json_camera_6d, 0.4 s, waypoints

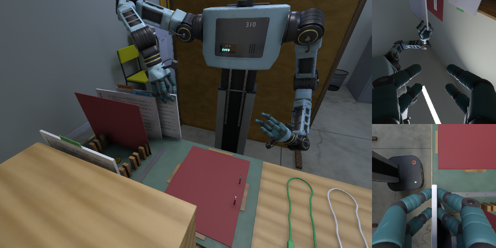R -65 -100 688, 35 84 42, -41 54 -73, 0, tips 19 -7 130, 19 9 130, -19 9 131, -19 -8 130. L 313 -7 715, -84 -42 -34, 5 55 -83, 40, tips 19 28 131, 19 -28 131, -19 -28 131, -19 28 131. Base. Camera 519, -5 -82 -57
{"right": {"position": [-0.065, -0.100, 0.688], "rotation": [0.841, -0.087, -0.534, -0.410, 0.541, -0.734], "gripper": 0.000, "thumb": [0.019, -0.007, 0.130], "index": [0.019, 0.009, 0.130], "middle": [-0.019, 0.009, 0.131], "ring": [-0.019, -0.008, 0.130]}, "left": {"position": [0.313, -0.007, 0.715], "rotation": [-0.540, 0.716, 0.443, 0.054, 0.555, -0.830], "gripper": 0.040, "thumb": [0.019, 0.028, 0.131], "index": [0.019, -0.028, 0.131], "middle": [-0.019, -0.028, 0.131], "ring": [-0.019, 0.028, 0.131]}, "base": [0.000, 0.000, 0.000]}

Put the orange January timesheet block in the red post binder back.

{"right": {"position": [0.053, -0.195, 0.611], "rotation": [0.741, -0.312, -0.595, -0.307, 0.629, -0.714], "gripper": 0.000, "thumb": [0.019, 0.018, 0.113], "index": [0.019, -0.030, 0.099], "middle": [-0.019, -0.030, 0.099], "ring": [-0.019, 0.030, 0.100]}, "left": {"position": [0.212, -0.033, 0.718], "rotation": [-0.743, 0.513, 0.430, -0.040, 0.608, -0.793], "gripper": 0.040, "thumb": [0.019, 0.027, 0.131], "index": [0.019, -0.028, 0.131], "middle": [-0.019, -0.028, 0.131], "ring": [-0.019, 0.028, 0.131]}, "base": [0.000, 0.000, 0.000]}
